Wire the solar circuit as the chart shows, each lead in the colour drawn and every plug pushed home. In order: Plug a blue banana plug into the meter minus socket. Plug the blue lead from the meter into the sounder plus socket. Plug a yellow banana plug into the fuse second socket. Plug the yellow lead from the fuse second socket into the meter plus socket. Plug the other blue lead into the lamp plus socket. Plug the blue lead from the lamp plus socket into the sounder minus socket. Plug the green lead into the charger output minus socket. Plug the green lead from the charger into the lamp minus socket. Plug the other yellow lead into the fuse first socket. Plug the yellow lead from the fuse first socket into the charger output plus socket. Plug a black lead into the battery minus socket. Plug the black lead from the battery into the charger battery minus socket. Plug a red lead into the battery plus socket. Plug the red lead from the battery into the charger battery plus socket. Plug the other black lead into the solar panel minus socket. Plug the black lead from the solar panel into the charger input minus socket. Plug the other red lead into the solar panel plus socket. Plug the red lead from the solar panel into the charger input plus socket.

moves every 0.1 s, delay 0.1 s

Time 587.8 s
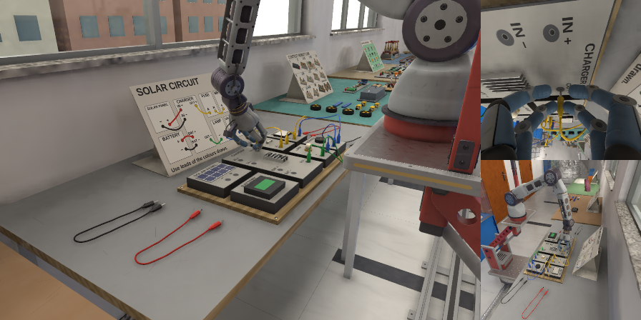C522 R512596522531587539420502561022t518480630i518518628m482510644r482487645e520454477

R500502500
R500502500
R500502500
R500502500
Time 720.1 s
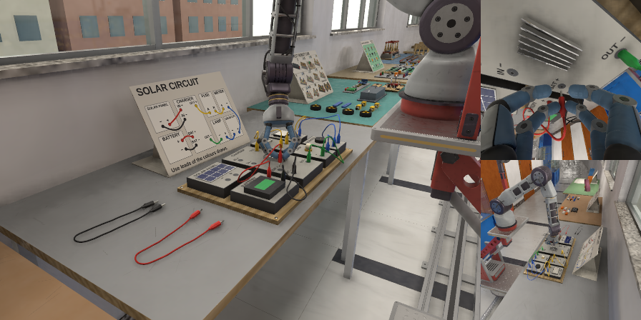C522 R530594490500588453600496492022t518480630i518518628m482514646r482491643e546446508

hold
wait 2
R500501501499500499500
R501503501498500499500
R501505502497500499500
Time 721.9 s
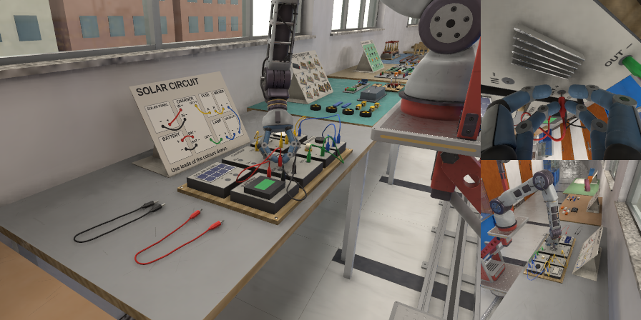C522 R530598490502586449599493492022t518480630i518518628m482514646r482491643e544451512

R501502499
R501503499
R500504500
R499504500
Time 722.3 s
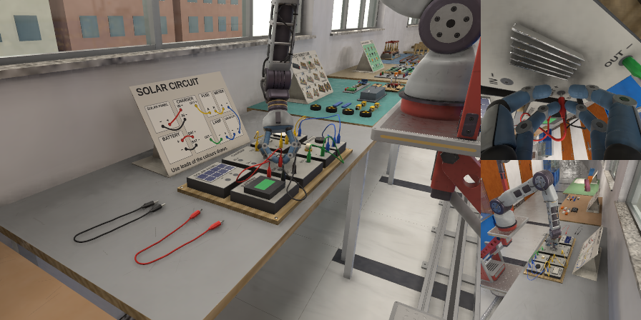C522 R530598490502586449599493492022t518480630i518518628m482514646r482491643e544452512

R500504500
R500503499
hold
hold
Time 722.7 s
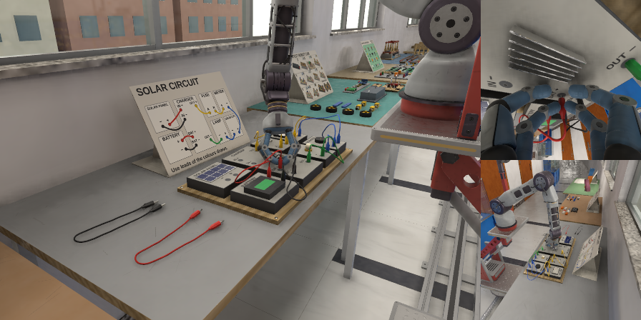C522 R530599490502586449599493492022t518480630i518518628m482513646r482492643e544453512

R500501500
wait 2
Rm500508500r500493499
Rm500508499
Rr500493499
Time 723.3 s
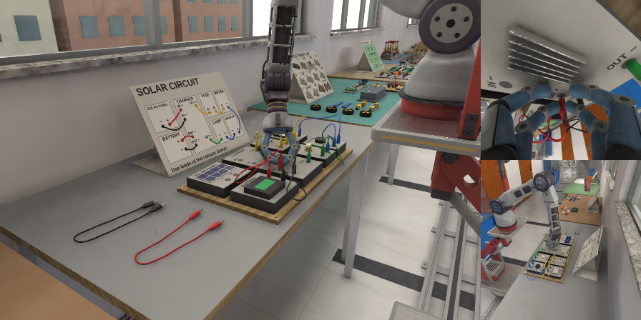C522 R530600490502586449599493492022t518480630i518518628m482517645r482488642e543453512

Rm500504500r500491501
Rm500500501r500495503
Rm500498502r500499503
hold
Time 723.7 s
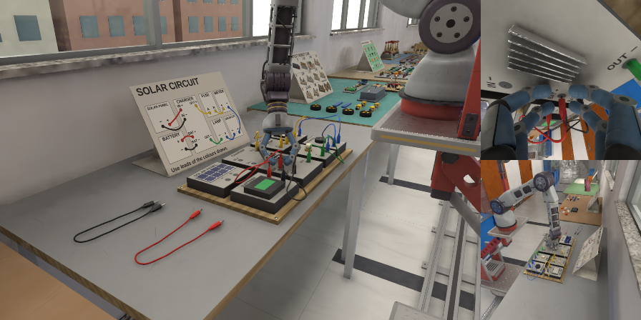C522 R530600490502586449599493492022t518480630i518518628m482520646r482481644e543453512

Rr500501502
hold
hold
R500499500502500501500
R501497499503500501500
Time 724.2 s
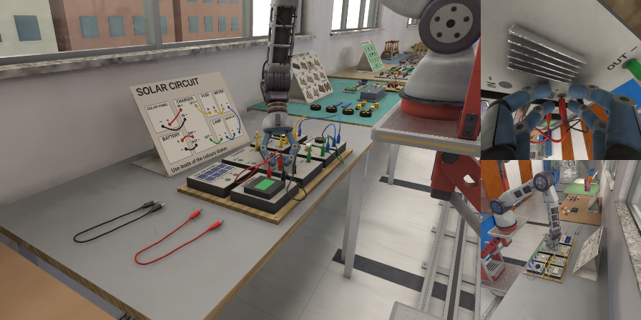C522 R530600490501586449599494492022t518480631i518518628m482518647r482482646e544453512

R501494498505500502500
R500492499507500502500
R501491498508500502500
R500491498507500502500
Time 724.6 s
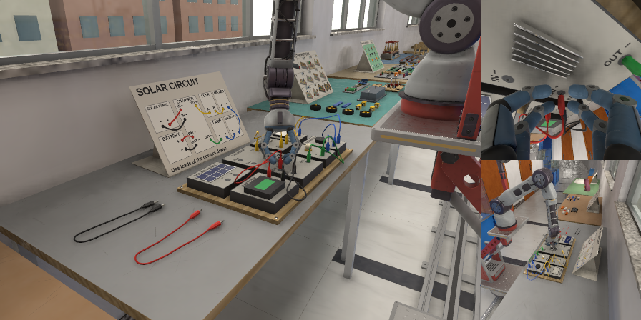C522 R530597490499590457600497491022t518480630i518518628m482518647r482482646e545447508

R501493498506499502500
R501495498504499502500
R501498499502500501500
hold
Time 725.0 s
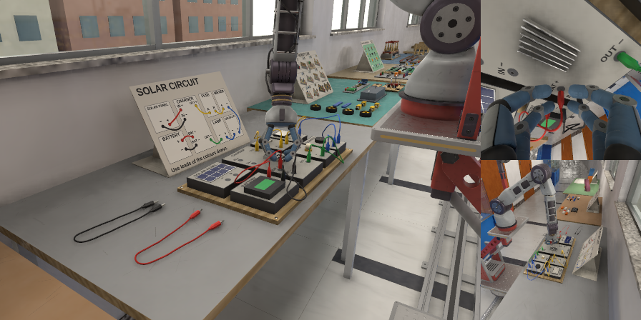C522 R531595489497593462600500492022t518480630i518518628m482518647r482482646e546443504

hold
Rm500492500r500507501
Rm500491500r500509500
Rm500490499r500509499
Rm500493499r500508499
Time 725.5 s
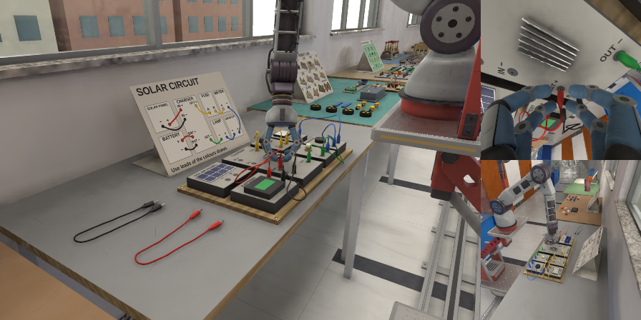C522 R531595489497593463600500492022t518480631i518518628m482512647r482488647e546443504

Rm500492498r500509498
Rm500488496r500512497
Rm500486494r500514495
Rm500485493r500515493
Rm500485493r500515493
hold
